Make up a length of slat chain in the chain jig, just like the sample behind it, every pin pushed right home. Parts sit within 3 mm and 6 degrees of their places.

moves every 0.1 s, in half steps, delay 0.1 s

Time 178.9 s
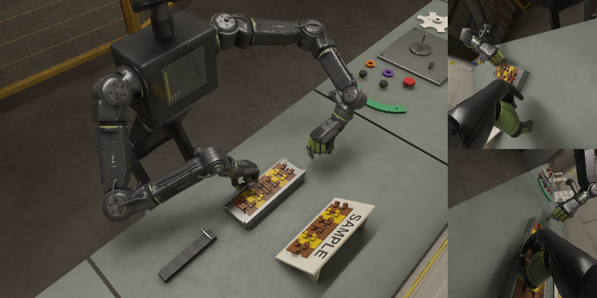C549 R512760434517597482572500569000t518537605i519556607m506545562r490542556l478542551e420730398 L578755465508597476595500532032t515486624i515421625m507457574r490460566l479460559e571689547

R514498482t501505498i501495498
R508498489t500502499i500498499
Rt500499500i500501500
Rt500497500i500503500
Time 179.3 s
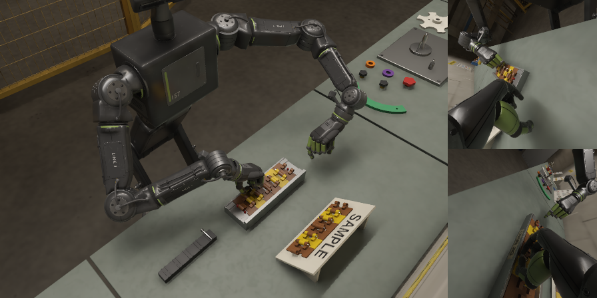C549 R515759430517597482572500569000t518537605i519556607m506545562r490542556l478542551e422729398 L578755465508597476595500532032t515486624i515421625m507457574r490460566l479460559e571689547

Rt500496501i500504500
Rt500497500
R497498499i499502500m500499504r500498502l500499501
Rt500499500m500498507r500498506l501498505
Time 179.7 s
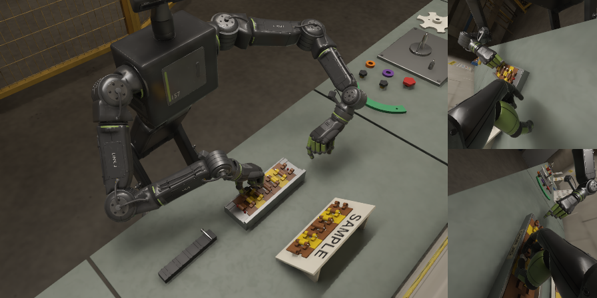C549 R515759430518597482572500569004t518533606i519560607m506545562r490542556l478542551e422729397 L578755465508597476595500532032t515486624i515421625m507457574r490460566l479460559e571689547

R496498500497502499500i500501500m500498507l500499503
R489498510496506497500m500500506l501498505
R483496519496508497500t500504501i501496501m500501506r500500505l501499505
R484496517496510497500t500502500i500498500m500501503
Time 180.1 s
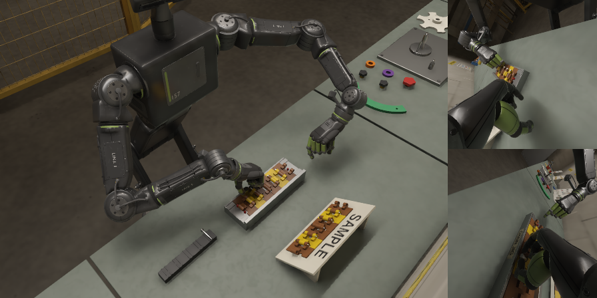C549 R514759431518596481574500568005t518533606i518562607m506543570r490540562l478540555e421729398 L578755465508597476595500532032t515486624i515421625m507457574r490460566l479460559e571689547

R491498509496508497500t500504500i500496500m500501502
R500500500498504496500i500495500m500500501
R507500492
R511500486t500502500i501495500
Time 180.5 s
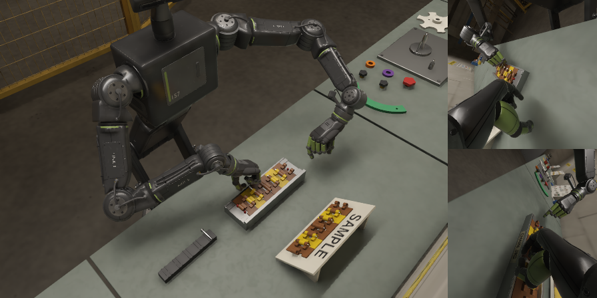C549 R513759433519596478577500564000t518536606i519557608m507544574r490540566l479539559e420731399 L578755465508597476595500532032t515486624i515421625m507457574r490460566l479460559e571689547

R509498487t500502500i501496499
R506498490
R504498494t500503500i500498500
R503498496500500500500t500504500
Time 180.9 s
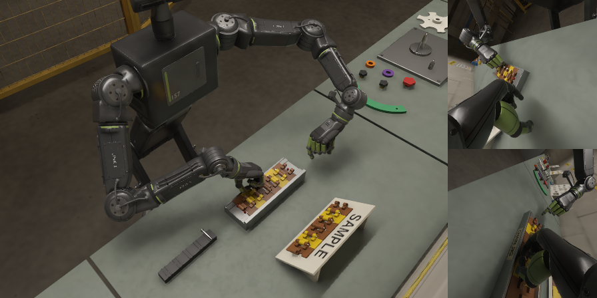C549 R515759430519596478577500564000t518538606i520552608m507543574r490540566l479539560e421730399 L578755465508597476595500532032t515486624i515421625m507457574r490460566l479460559e571689547

R499498498t500504500
R491494504t500501499i500497499
R485488510t500504497i501494497m500500497r500500498l500500498
R481478507t501507495i502492495r500500497l500500497
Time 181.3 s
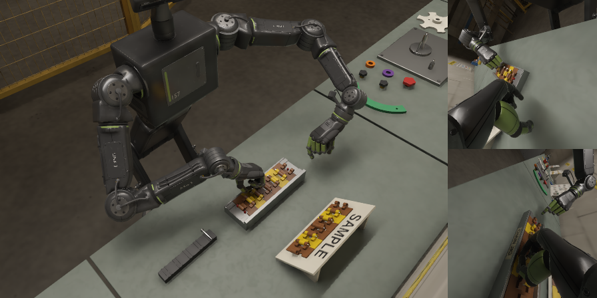C549 R515759430519596478577500564000t518540607i519552609m507543574r490540566l479539560e421730399 L578755465508597476595500532032t515486624i515421625m507457574r490460566l479460559e571689547

R475470494502500499500r500500498l500500498
R456478464506498495500t501505497i500496496
R435494434511496490500t500499500i497501499m500500502r500500502l500500502
R419506415513494489500t500495500i497508500m500500503
